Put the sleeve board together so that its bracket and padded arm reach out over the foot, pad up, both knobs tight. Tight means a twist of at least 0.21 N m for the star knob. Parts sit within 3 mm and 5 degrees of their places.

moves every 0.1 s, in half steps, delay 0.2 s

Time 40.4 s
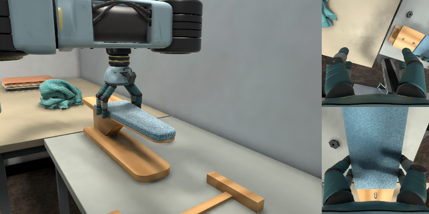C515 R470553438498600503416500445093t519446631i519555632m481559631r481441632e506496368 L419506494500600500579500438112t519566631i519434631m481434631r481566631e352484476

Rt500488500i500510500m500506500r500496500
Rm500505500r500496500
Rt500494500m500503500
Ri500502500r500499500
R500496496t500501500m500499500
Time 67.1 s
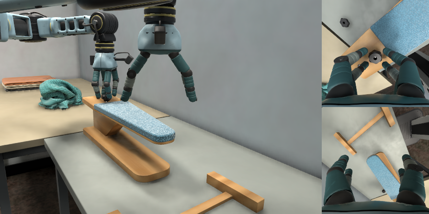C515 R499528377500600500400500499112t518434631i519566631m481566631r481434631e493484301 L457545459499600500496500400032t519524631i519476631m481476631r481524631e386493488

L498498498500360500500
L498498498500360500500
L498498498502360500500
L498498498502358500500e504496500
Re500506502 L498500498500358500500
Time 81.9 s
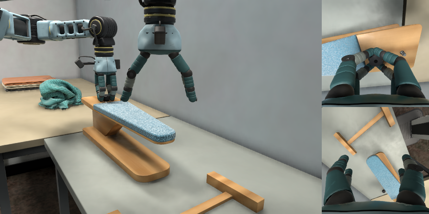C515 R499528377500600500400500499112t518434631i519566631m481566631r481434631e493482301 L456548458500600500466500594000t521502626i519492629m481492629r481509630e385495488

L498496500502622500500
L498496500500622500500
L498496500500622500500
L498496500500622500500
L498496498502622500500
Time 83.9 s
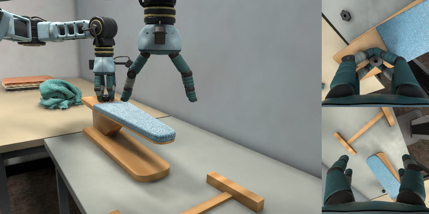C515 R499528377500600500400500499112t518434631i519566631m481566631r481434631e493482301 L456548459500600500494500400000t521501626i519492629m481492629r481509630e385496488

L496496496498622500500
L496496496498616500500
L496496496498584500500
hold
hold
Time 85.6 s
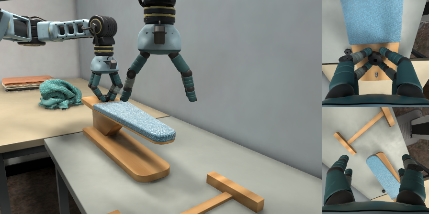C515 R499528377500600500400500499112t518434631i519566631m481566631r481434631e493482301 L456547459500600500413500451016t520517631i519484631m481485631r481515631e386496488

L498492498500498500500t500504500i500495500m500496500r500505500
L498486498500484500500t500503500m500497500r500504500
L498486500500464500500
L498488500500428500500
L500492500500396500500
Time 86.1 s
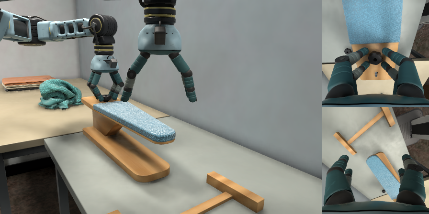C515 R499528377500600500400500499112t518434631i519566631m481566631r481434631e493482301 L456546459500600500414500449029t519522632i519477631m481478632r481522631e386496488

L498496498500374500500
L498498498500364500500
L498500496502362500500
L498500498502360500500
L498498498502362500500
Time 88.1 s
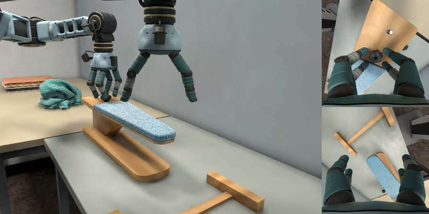C515 R499528377500600500400500499112t518434631i519566631m481566631r481434631e493482301 L456545459500600500540500592031t519524631i519476631m481476632r481524631e386497488

L500500498500390500500t500494498i500508498m500508498r500492498
L500504498500420500500t500497500i500503500m500503500r500496500
L498510496500456500500t500494498i500509497m500509497r500491497
L498512496500480500500t500500501i500499500m500499500r500501500
L496510496r500502501
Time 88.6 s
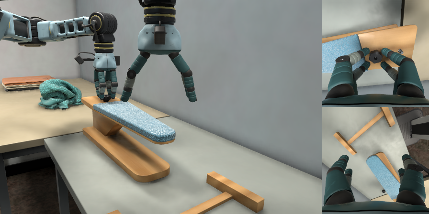C515 R499528377500600500400500499112t518434631i519566631m481566631r481434631e493482301 L456545458500600500455500589023t519520630i519481631m481481631r481520630e386497488

Lt500502501
Li500498501
hold
hold
L500498500
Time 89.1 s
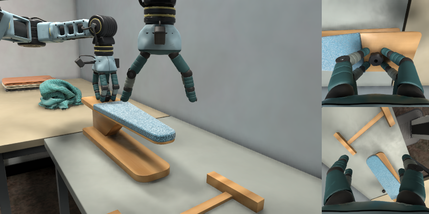C515 R499528377500600500400500499112t518434631i519566631m481566631r481434631e493482301 L456547458500600500448500585024t519520631i519480631m481480631r481521631e386497488

Lt500495500i500505500m500504500r500494500
hold
Lt500495500i500505500r500494500
Lt500495500i500505500m500504501r500494500
Lt500495500i500505500m500504501r500499500
L498500498t500494500i500505500m500504500
L498500498500502500500t500500499i500505500m500501500
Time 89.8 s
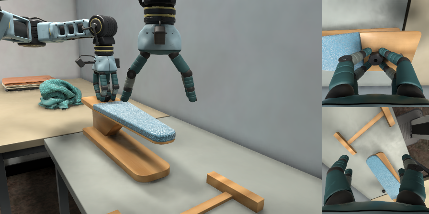C515 R499528377500600500400500499112t518434631i519566631m481566631r481434631e493482301 L456547459500600500448500585013t519514631i519485631m481484631r481515632e386497488

L498500498500512500500t500501499i500506499r500500499
L498500498500526500500i500506499
L498500500500558500500i500506499
L498500500500590500500i500506499
L498500500500610500500t500492497i500514494m500514494r500485495
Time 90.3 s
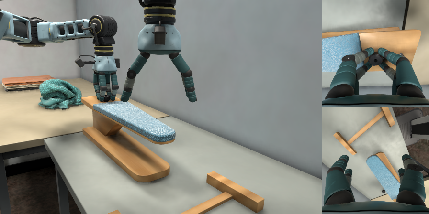C515 R499528377500600500400500499112t518434631i519566631m481566631r481434631e493482301 L456547458500600500453500588007t519513631i519490632m481486632r481516631e386497488

L500500500500620500500t500483491i500526484m500527485r500472486
L500500500500622500500t500477487i500535474m500536477r500464477
L500498500500622500500m500533478r500467478
L500498500500622498500t499481490r500468480
L500496500500622498500i500532477r500468479
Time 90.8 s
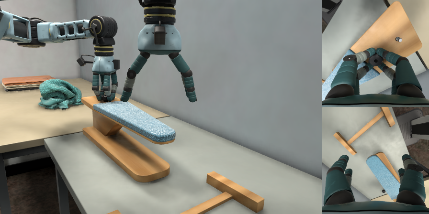C515 R499528377500600500400500499112t518434631i519566631m481566631r481434631e493482301 L456548458499600500526500597000t519509629i519493631m481490630r481512630e386498488

L500496500500622500500
L502498500502622500500
L502496500502622500500
L502496498500622498500
L500496498500622498500e502494500
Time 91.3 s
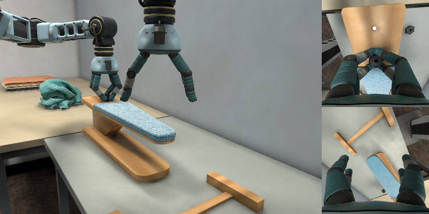C515 R499528377500600500400500499112t518434631i519566631m481566631r481434631e493482301 L456548459499600500591501541000t520505627i519494630m481492629r481512630e386498488

L500496498500622498500
L500496498500624498500
L500496498500624500500
L500496496500622500500
L500496496500622500500
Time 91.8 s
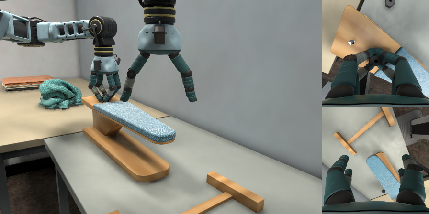C515 R499528377500600500400500499112t518434631i519566631m481566631r481434631e493482301 L456548459500600500589500455000t520505627i519494630m481492629r481512630e385497488

L500496496500622498500
L498496496500622498500
L498496494500622500500
L498496494500622500500
L496496494500624500500
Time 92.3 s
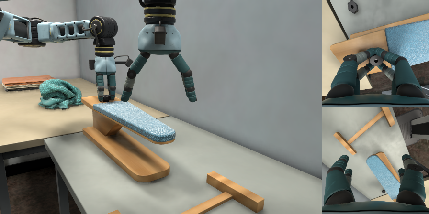C515 R499528377500600500400500499112t518434631i519566631m481566631r481434631e493482301 L456548459500600500521500402000t520505627i519494630m481492629r481512630e385497488

L496496496498624500500e500494500
L496496496498622500500
L496498496500616500500
L496498498500582500500
L496498498500546500500
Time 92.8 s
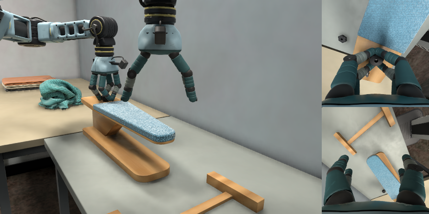C515 R500528377500600500400500499112t518434631i519566631m481566631r481434631e493482301 L457548459500600500437500423000t520505627i519494630m481492629r481512630e385497488

hold
hold
hold
hold
L494496498t499487493i500529480m500528482r500470482
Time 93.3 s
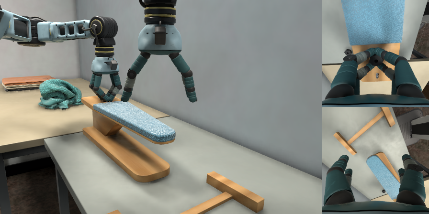C515 R500528377500600500400500499112t518434631i519566631m481566631r481434631e493481301 L457548459500600500413500451000t520505627i519494630m481492629r481512630e385497488

L494494498t499496498i500515491m500515492r500482492
Lt499507502i500498499m500499500r500498499
Lt498510504i500491501m500493502r500504501
Lt498511504i500491501m500493502
Lt498510503i500491501m500494501r500503501
hold
L500498500t500505500i500491500m500492500r500506501
L500494498i500494500m500495500r500505500
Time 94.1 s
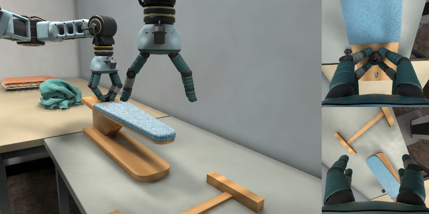C515 R499528377500600500400500499112t518434631i519566631m481566631r481434631e493481301 L456547459500600500413500451016t519516632i519484631m481485631r481515631e385496488

L498488498500496500500t500503500m500496500r500506500
L498486496500484500500t500503500i500498500m500497500r500505500
L498484496500464500500
L498488496500428500500
L498494498500396500500
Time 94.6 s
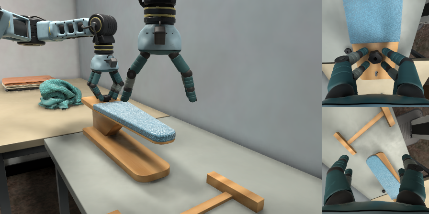C515 R499528377500600500400500499112t518434631i519566631m481566631r481434631e493481301 L456546459500600500414500449029t518522632i519477631m481478632r481522631e385496488

L498496498500374500500
L498498500502364500500
L498498500502362500500
L498498500500362500500
L500498498500362500500e504496500
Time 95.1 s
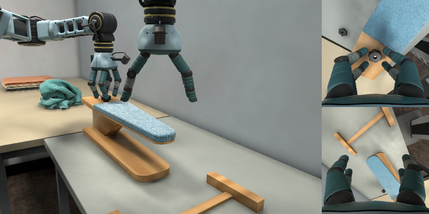C515 R499528377500600500400500499112t518434631i519566631m481566631r481434631e493481301 L456545459500600500469500405031t518523632i519476631m481476632r481524632e386496488

L498498498500360500500
L498498498502360500500
L498498498502360500500
L498500498502362500500
L498500498500362500500
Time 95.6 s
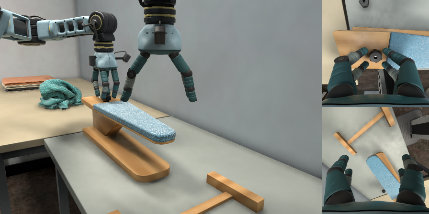C515 R499528377500600500400500499112t518434631i519566631m481566631r481434631e493481301 L456545459500600500564500424031t518523632i519476631m481476632r481524632e385496488

L498498498500362500500
L498498498500360500500
L498498498500360500500
L500498496502360500500
L500498496502362500500
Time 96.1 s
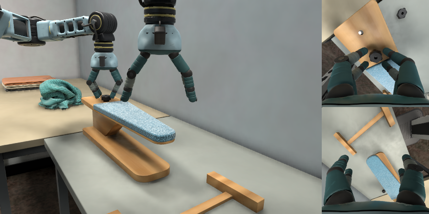C515 R499528377500600500400500499112t518434631i519566631m481566631r481434631e493481301 L456545459500600500599500514031t518523632i519476631m481476632r481524632e385497488

L500498496500362500500e504496502
L498498498500362500500
L498498498500360500500
L498498498500360500500
L498500498500366500500t500498499i500501499m500502499r500498499
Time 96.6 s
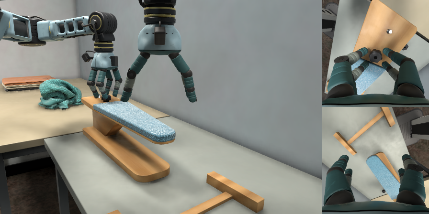C515 R499528377500600500400500499112t518434631i519566631m481566631r481434631e493482301 L456545459500600500540500592031t518523632i519476631m481476632r481524632e386496488

L498502498500390500500t500494498i500507498m500507498r500493498
L498506498500422500500t500497500i500503500m500503500r500497500
L498510498500456500500t500495499i500507498m500507498r500493498
L498514498500480500500t500501501i500499501m500499501r500501501
L498512498i500499501
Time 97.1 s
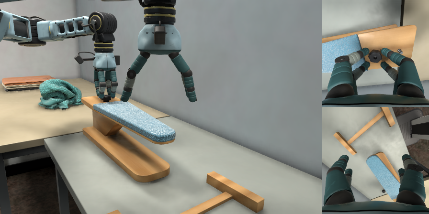C515 R499528377500600500400500499112t518434631i519566631m481566631r481434631e493482301 L456545459500600500455500589023t518519630i519480630m481480630r481520630e386497488

Li500498501r500502501
Lt500501500m500499500
hold
hold
R491508520500486500500t500503501i500496501m500496501r500504501
R486516541500474500500t500509503i500486504m500486504r500513504
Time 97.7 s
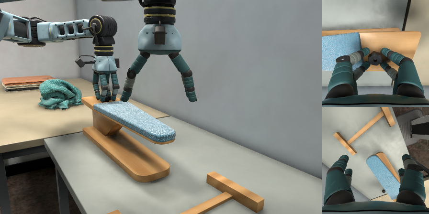C515 R499528377500600500400500499112t518434631i519566631m481566631r481434631e493482301 L456547459500600500448500585024t518520631i519480631m481480631r481520631e385497488

R481524559500464500500t500505500i500495499m500495500r500504499
R481524563500462500500t500503499m500498499
R481524563502460498500t500501499i500502498m500501498r500499498
R481524561502460498500t500503499i500498499m500498499r500502499
R479524559502460498500t500504500i500496500m500496500r500504500
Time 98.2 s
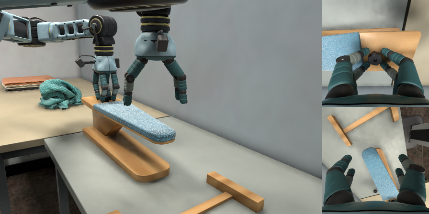C515 R497532387499600499402499478103t518440631i519560632m481559632r481440632e493483309 L456547459500600500448500585024t518520631i519480631m481480631r481520631e385497488

R479526557502462500500t500504500m500496500r500504500
R482530547502468500500t500505500i500496500m500496500r500504500
R488534535502476500500i500496500m500496500r500504500
R493536524502482498500t500503500r500504500
R495534518502484498500r500502500
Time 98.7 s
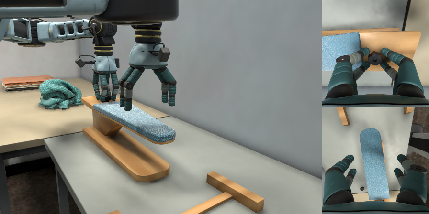C515 R493538399499600500412499453092t518447631i519555632m481554631r481445631e492486322 L456547459500600500448500585024t518520631i519480631m481480631r481520631e385497488

R496524510t500507501i500490501m500490501r500510501
R498512504t500501500i500498500m500499500r500502500
Rt500505500i500493500m500493500r500507500
Rt500497499i500503499m500503499r500497499
hold
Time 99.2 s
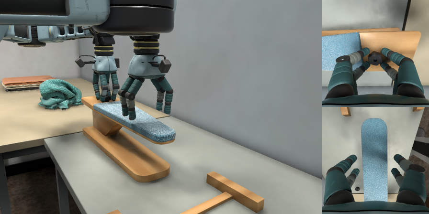C515 R492543402500600500416500446081t519451632i519549632m481548632r481452632e491489325 L456547459500600500448500585024t518520631i519480631m481480631r481520631e386497488

hold
R500508498
R502518500
R502530500m500501500
R500536498
R500536498
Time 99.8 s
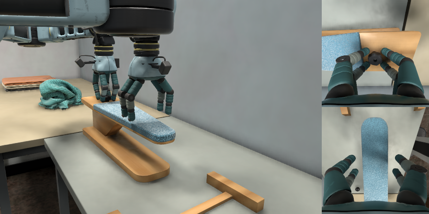C515 R492545403500600500416500446086t519449631i519551631m481550631r481449631e491489325 L456547459500600500448500585024t518520631i519480631m481480631r481520631e385497488

R502530498
R500522498
R498516498
hold
hold
